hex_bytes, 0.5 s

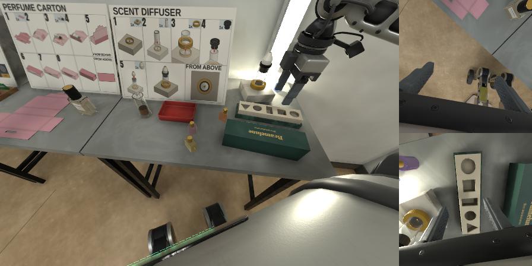R 258 245 351, -1 100 0, -8 0 -100, 64. L -479 92 167, 0 100 0, 94 0 34, 110. Base. Head -20 52. Camera 346, 0 78 62, 100 0 0

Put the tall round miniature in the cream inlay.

97C74D7BE7F180A3B081D800800800800800800000800800800800800
